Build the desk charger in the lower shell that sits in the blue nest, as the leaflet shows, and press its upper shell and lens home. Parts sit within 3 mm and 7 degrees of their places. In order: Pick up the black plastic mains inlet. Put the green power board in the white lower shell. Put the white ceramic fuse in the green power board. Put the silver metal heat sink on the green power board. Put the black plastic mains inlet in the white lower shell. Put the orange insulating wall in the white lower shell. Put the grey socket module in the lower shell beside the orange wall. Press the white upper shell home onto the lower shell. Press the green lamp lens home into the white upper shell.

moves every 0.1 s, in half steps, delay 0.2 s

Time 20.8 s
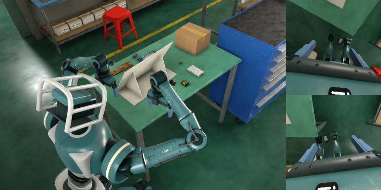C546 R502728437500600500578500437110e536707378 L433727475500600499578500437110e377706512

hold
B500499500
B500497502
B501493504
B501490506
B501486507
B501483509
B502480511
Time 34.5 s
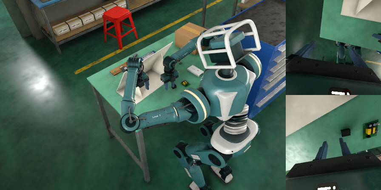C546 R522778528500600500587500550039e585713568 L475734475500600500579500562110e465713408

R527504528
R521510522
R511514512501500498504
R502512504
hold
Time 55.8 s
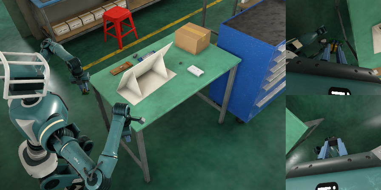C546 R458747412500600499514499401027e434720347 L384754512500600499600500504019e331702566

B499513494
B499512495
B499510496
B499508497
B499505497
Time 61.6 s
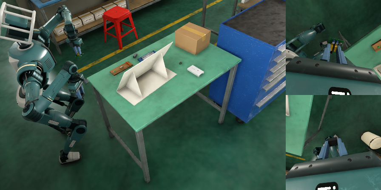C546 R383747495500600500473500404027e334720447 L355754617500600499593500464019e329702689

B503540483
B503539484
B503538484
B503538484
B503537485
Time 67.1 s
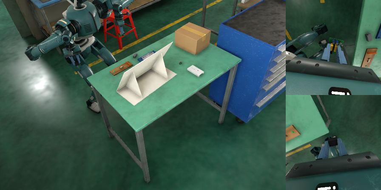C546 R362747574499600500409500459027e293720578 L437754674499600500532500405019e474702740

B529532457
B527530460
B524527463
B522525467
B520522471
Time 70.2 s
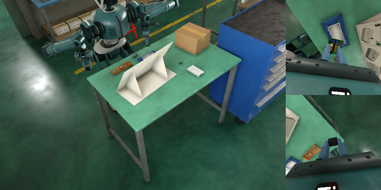C546 R385747557499600500401499488027e320720582 L486754630499600500502500400019e541702681

L500506500500494500500
L501512498500488500500
L504520498500478500500
L507526497500470500500
L508530496500466500500
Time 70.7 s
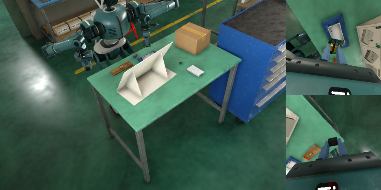C546 R385747557499600500401499488027e320720582 L486756629499600500508500400019e541703681

L508530496500466500500
L508530496500466500500
L508532496500466500500
L506530495500468500500
L505530496500468500500
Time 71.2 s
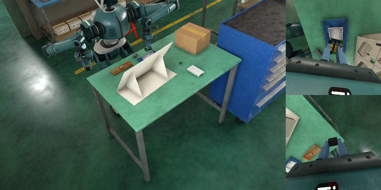C546 R385747557499600500401499488027e320720582 L489765628499600500541500409019e542707681

L504530498500472500500
L503532499500476500500e499506497
L503534499
L501532498
L501526498500500500500
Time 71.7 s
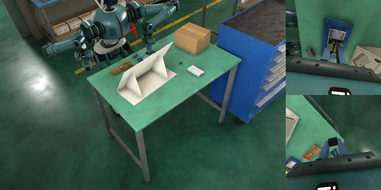C546 R385747557499600500401499488027e320720582 L490772627500600500560500420019e543709680

L500516500
L500508500
hold
hold
hold
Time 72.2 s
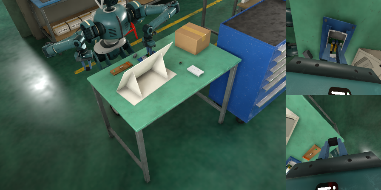C546 R385747557499600500401499488027e320720582 L490777627500600500560500420019e543711680

L500500500
L500502500
hold
L500502500
L498504499
hold
L500504500
L502504501
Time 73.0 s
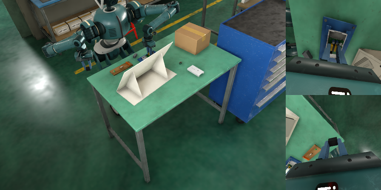C546 R385747557499600500401499488027e320720582 L490778627499600500560500420019e543712680

L502504501
L500504500
L500504500
L500504500
L500504500
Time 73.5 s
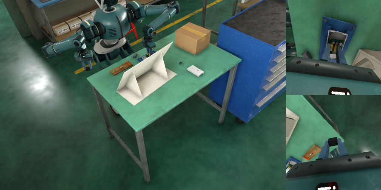C546 R385747557499600500401499488027e320720582 L490779627500600500560500420019e543712679

L500506500
hold
L500504500
hold
L500502500
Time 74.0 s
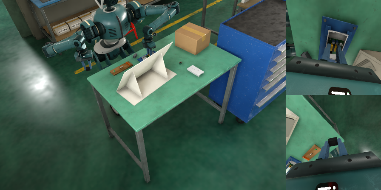C546 R385747557499600500401499488027e320720582 L490780627500600500560500420019e543713679

hold
hold
hold
L500502500
hold
L500504500
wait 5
L500504500500500500515
L500502500500500500508
hold
hold
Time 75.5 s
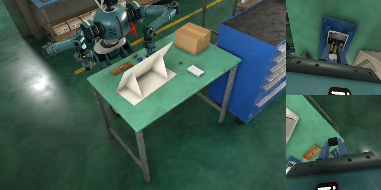C546 R385747557500600500401500488027e320720582 L489780627500600500560500420026e543713679

hold
L504486498
L501466498
L492440497
L483428493500498500500
L476444489500486500500
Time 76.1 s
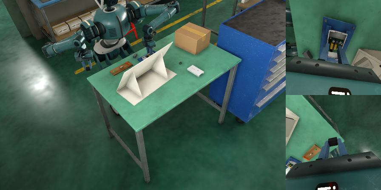C546 R385747557499600500401499488027e320721582 L490776627500600500560500420027e543712680

L473472486500474500500
L468492483500466500500e482480466
L461498479500464500505
L457500478500464500500
L455500477500464500510
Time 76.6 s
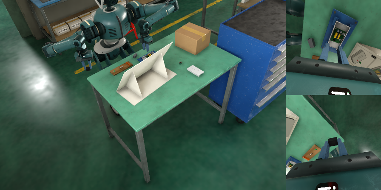C546 R385747557499600500401499488027e320721582 L482766623500600500576500436027e539704672

L455500477500464500500
L455502477500464500508
L457502478499464502500
L457502478499464502500
L455502477500464500500
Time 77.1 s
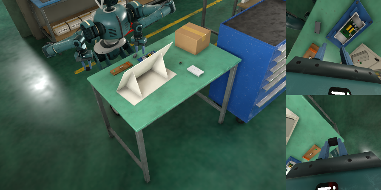C546 R385747557499600500401499488027e320721582 L471766617500600500592500460045e533702662

L453502477500464500500
L453502477500464500500
L455500477500464500504
L455500477500464500500
L454500478500464500500
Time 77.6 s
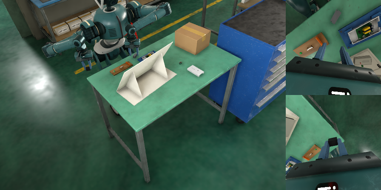C546 R385747557499600500401499488027e320721582 L460767612500600500600500492045e524700652

L454502478499464502497e458486469
L455502477497464501500
L455502477498462499500
L455502477500464500500
L457500478500464500500
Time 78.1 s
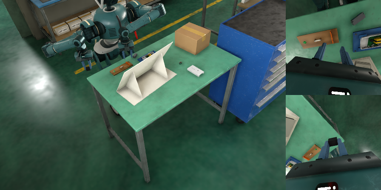C546 R385747557499600500401499488027e320720582 L448767606500600499597500525046e513697643

L460500480500464500500
L467504485500464500500
L473510486499468502500
L476526489499480502500
L480542491500492500500
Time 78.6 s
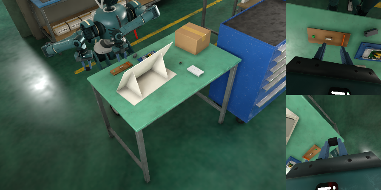C546 R385747557499600500401499488027e320720582 L438768601501600500583499555046e502696637

L486542495
L497530498
L500516500
L500506500
hold
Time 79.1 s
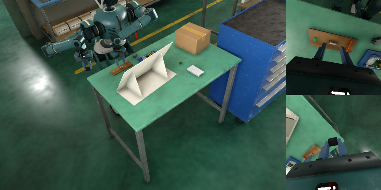C546 R385747557499600500401499488027e320720582 L435776599500600500580500560046e498699633

hold
L501502498500500500493
L501508496
L501514496
L499516494
L498518496
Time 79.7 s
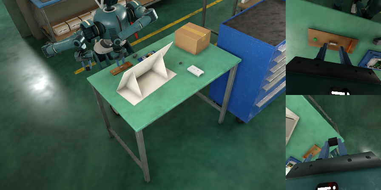C546 R385747557499600500401499488027e320720582 L435778598500600500580500560039e497701633

L499520497
L500518500
L500514500
L500510500
L500508500
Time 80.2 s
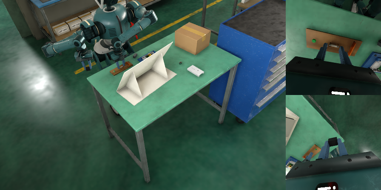C546 R385747557499600500401499488027e320720582 L435782598500600500580500560039e497703632

hold
hold
hold
L502500501500500500496
hold
L501500498500500500496
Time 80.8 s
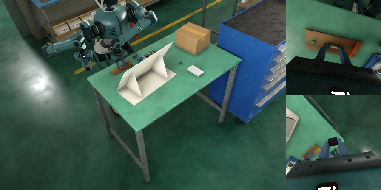C546 R385747557499600500401499488027e320720582 L434783598500600500580500560037e497704632

hold
L500500500500500500496
hold
L500500500500500500496
hold
L500500500500500500505
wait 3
L501488498
L501474498
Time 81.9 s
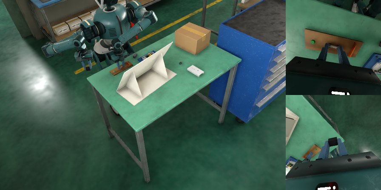C546 R385747557499600500401499488027e320720582 L435783598500600500580500560031e497704632

L501456498
L506444502
L522446510
L541458518
L555476523
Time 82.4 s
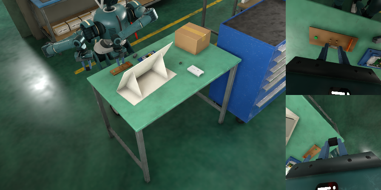C546 R385747557500600500401500488027e320720582 L437772598500600500580500560031e499698635

L561492525
L562500526
L562502526
L561502527
L562502526
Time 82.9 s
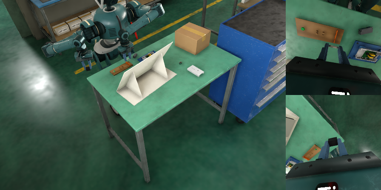C546 R385747557500600500401500488027e320720582 L450769604500600500580500560031e510696642

L564502527
L564502527
L564500527
L566500528
L564500527
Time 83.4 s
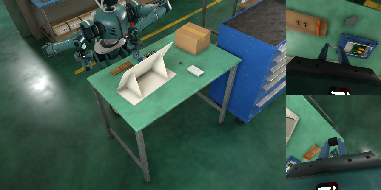C546 R385747557500600500401500488027e320720582 L468770612500600500580500560031e526696656

L562500526
L561498525
L562500526e532502560
L561504527
L555510526
